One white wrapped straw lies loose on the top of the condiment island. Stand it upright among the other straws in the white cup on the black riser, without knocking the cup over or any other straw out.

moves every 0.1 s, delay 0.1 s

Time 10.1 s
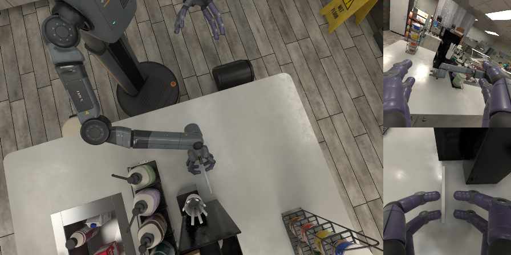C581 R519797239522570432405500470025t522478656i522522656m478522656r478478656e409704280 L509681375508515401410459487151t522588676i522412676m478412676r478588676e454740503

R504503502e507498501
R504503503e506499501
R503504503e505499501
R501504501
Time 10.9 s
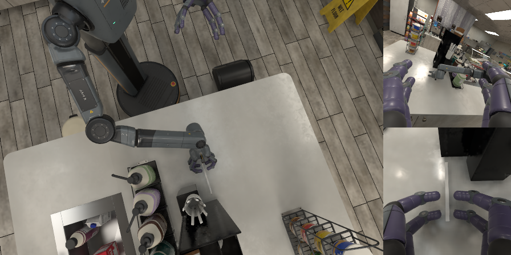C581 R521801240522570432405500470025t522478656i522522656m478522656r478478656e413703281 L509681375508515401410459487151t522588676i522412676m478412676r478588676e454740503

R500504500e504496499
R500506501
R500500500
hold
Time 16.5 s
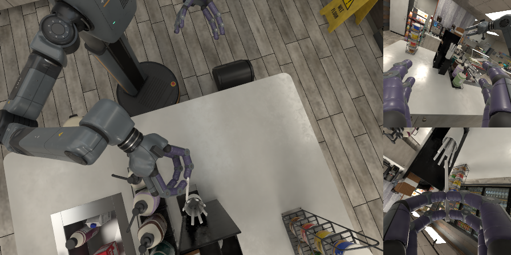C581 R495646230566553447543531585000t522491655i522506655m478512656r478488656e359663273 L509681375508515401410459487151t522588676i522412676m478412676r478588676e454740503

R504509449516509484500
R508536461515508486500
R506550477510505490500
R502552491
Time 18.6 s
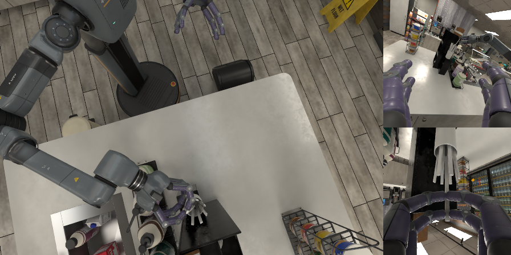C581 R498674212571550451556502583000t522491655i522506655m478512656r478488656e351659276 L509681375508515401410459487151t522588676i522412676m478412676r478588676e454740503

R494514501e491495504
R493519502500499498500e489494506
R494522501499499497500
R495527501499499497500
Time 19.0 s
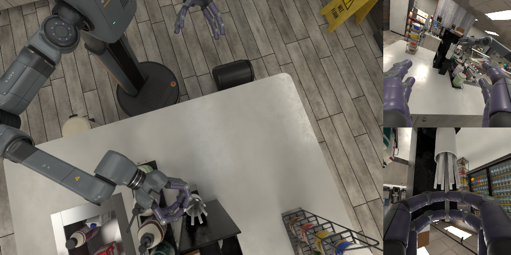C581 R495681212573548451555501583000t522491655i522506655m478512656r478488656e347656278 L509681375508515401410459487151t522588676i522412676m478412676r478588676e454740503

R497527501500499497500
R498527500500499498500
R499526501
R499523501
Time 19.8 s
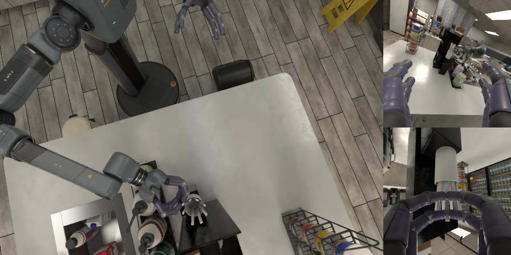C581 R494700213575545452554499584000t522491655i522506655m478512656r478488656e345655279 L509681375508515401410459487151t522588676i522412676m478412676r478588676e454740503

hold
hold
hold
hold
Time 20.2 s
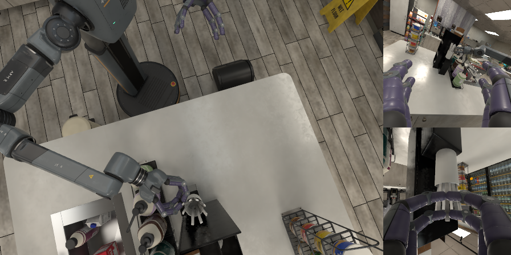C581 R494700213575545452554499584000t522491655i522506655m478512656r478488656e345655279 L509681375508515401410459487151t522588676i522412676m478412676r478588676e454740503

hold
Rt500501500i500499499m500495498r500504498
Rt500496500i500505500m500501499r500499499
Rt500490502i500512501m500506500r500494500
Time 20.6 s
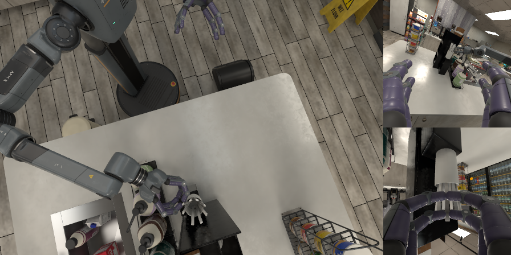C581 R494700213575545452554499584000t522490655i522507655m478512656r478488656e345655279 L509681375508515401410459487151t522588676i522412676m478412676r478588676e454740503

Rt500489502i500513501m500508500r500492500
Rt500493500m500508500
Rt500497499
Rm500502500r500498500
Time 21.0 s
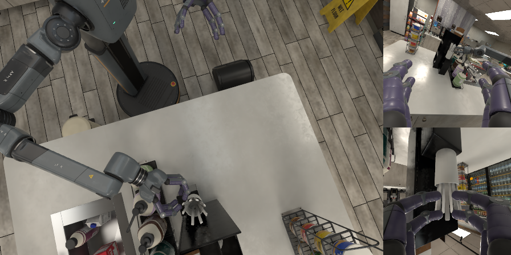C581 R494700213575545452554499584021t522480656i522520656m478520656r478480656e345655279 L509681375508515401410459487151t522588676i522412676m478412676r478588676e454740503

hold
R498498502
R495495504
R490490507
R485485510
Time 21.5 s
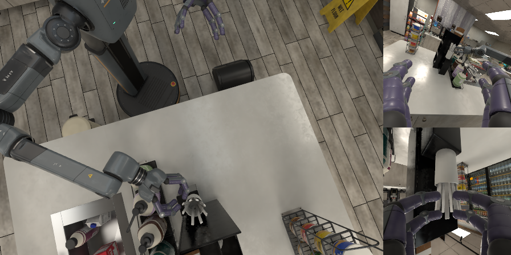C581 R493699214575545452554499584022t522479656i522520656m478521656r478480656e343653281 L509681374508515401410459487151t522588676i522412676m478412676r478588676e454740503

R481481513
R477479515
R479480514
R484484511
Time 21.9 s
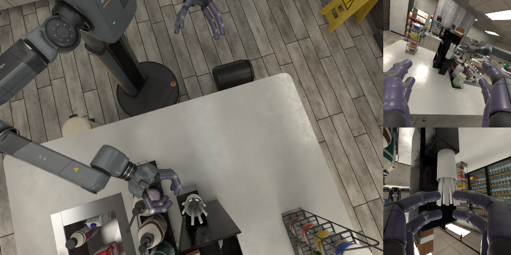C581 R484691219575545451555499584022t522479656i522520656m478521656r478479656e335644288 L509681375508515401410459487151t522588676i522412676m478412676r478588676e454740503

R490490507
R496496503
hold
hold
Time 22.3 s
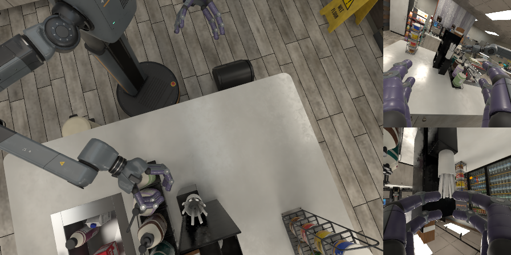C581 R480687222575545452554500584022t522479656i522520656m478521656r478479656e332642291 L509681375508515401410459487151t522588676i522412676m478412676r478588676e454740503

hold
hold
hold
hold
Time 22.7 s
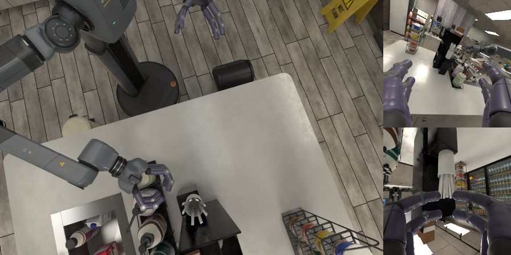C581 R480687222575545452554499584022t522479656i522520656m478521656r478479656e332642291 L509681375508515401410459487151t522588676i522412676m478412676r478588676e454740503

hold
hold
hold
hold
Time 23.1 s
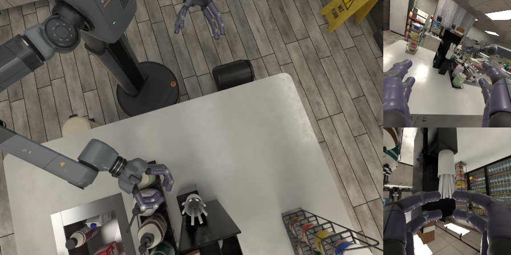C581 R480687222575545452554499584022t522479656i522520656m478521656r478479656e332642291 L509681374508515401410459487151t522588676i522412676m478412676r478588676e454740503

hold
hold
hold
hold
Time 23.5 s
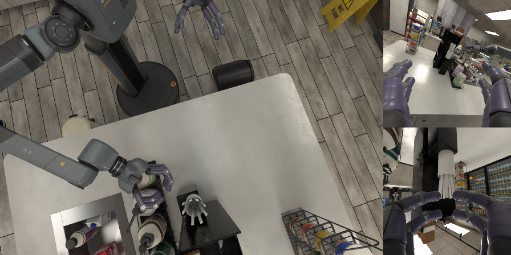C581 R480687222575545452554499584022t522479656i522520656m478521656r478479656e332642291 L509681375508515401410459487151t522588676i522412676m478412676r478588676e454740503

done
